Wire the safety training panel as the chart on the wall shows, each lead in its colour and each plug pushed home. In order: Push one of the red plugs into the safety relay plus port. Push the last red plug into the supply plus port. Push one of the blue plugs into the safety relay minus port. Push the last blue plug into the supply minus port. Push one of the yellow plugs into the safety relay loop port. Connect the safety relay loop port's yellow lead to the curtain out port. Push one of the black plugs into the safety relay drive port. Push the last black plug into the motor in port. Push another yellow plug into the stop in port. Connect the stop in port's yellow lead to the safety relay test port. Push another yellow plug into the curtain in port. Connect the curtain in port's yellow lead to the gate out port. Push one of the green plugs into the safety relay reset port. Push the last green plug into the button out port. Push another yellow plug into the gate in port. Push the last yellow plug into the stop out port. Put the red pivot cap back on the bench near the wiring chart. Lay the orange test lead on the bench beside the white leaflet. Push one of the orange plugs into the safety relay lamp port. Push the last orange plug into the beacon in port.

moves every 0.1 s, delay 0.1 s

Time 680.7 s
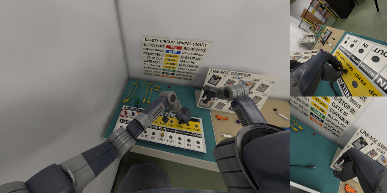C552 R597639354492600502524500597012t515528624i515566626m506544574r490540566l479539560e610604252 L558658324510598516410502544000t515462624i524447626m505448625r490460560l479461554e475612278 E489552

R500500500 L495518496r500498499l500499499
L495517496
L495516496
L495515496
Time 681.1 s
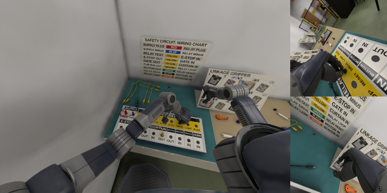C552 R597639354492600502524500597012t515528624i515566626m506544574r490540566l479539560e610604252 L558659324511598517410502544000t515463624i524447626m505448624r490458559l479460553e475612278 E489552

hold
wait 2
L497506498r500501501l500500501
L498499499t501497499i499499499m501498500r500500502l500500502
L499498499t500505500i501492499m501491500r500502503l501502503
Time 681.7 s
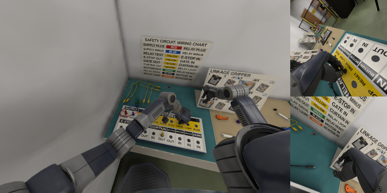C552 R597639354492600502524500597012t515528624i515566626m506544574r490540566l479539560e610604252 L558659324510598516410501544000t515462624i524447626m505448625r490459560l478460554e476611278 E489552

L499497499t500510501i500488500m501487500r500502504l501502503
L499493498t500511501i500489500m500487501r500502504l501501503
L499487498m500493501r500500502l500500502
L499477499r500500502
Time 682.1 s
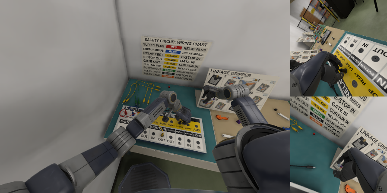C552 R596639353492600502524500597012t515528624i515566626m506544574r490540566l479539560e610604251 L557657324509598515410501544019t515470624i524436625m506436625r490461564l479462557e475611278 E489552

L499471500500499500500r500499501l500500501
L499477500496493499500r500499501
L499486501493487497500l500499501
L499491502492485496500
